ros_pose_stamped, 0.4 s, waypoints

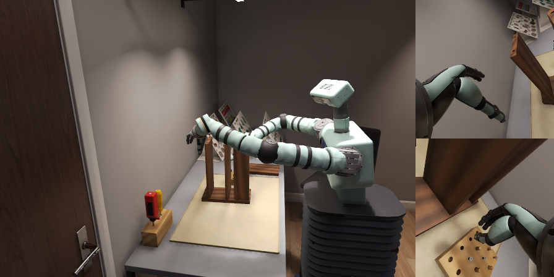R 572 -214 107, 0 0 -100, 97 25 0, 16, tips 13 25 104, 20 54 106, 5 54 105. L 712 101 352, 18 -21 -96, -64 72 -27, 81, tips 13 10 103, 18 -89 104, 4 -90 105. Base. Camera 349 1390 821, 21 -93 -31, -98 -21 -4
right_pose: {position: {x: 0.5722, y: -0.2144, z: 0.1070}, orientation: {x: -0.611, y: -0.792, z: 0.000, w: 0.001}}
right_gripper: {position: 0.0164}
right_thumb: {thumb_x: 0.0125, thumb_y: 0.0249, thumb_z: 0.1043}
right_index: {index_x: 0.0199, index_y: 0.0541, index_z: 0.1055}
right_middle: {middle_x: 0.0053, middle_y: 0.0537, middle_z: 0.1050}
left_pose: {position: {x: 0.7121, y: 0.1011, z: 0.3517}, orientation: {x: -0.355, y: 0.925, z: -0.129, w: 0.047}}
left_gripper: {position: 0.0806}
left_thumb: {thumb_x: 0.0126, thumb_y: 0.0105, thumb_z: 0.1032}
left_index: {index_x: 0.0175, index_y: -0.0891, index_z: 0.1041}
left_middle: {middle_x: 0.0036, middle_y: -0.0895, middle_z: 0.1053}
base: {forward: 0.0000, left: 0.0000, turn_left: 0.000}

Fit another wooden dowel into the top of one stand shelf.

right_pose: {position: {x: 0.5721, y: -0.2110, z: 0.1079}, orientation: {x: -0.611, y: -0.792, z: 0.002, w: -0.001}}
right_gripper: {position: 0.0165}
right_thumb: {thumb_x: 0.0126, thumb_y: 0.0246, thumb_z: 0.1041}
right_index: {index_x: 0.0203, index_y: 0.0542, index_z: 0.1052}
right_middle: {middle_x: 0.0054, middle_y: 0.0539, middle_z: 0.1051}
left_pose: {position: {x: 0.7120, y: 0.1054, z: 0.3514}, orientation: {x: -0.355, y: 0.925, z: -0.130, w: 0.047}}
left_gripper: {position: 0.0804}
left_thumb: {thumb_x: 0.0126, thumb_y: 0.0097, thumb_z: 0.1035}
left_index: {index_x: 0.0174, index_y: -0.0894, index_z: 0.1047}
left_middle: {middle_x: 0.0036, middle_y: -0.0897, middle_z: 0.1053}
base: {forward: 0.0002, left: -0.0181, turn_left: 0.002}
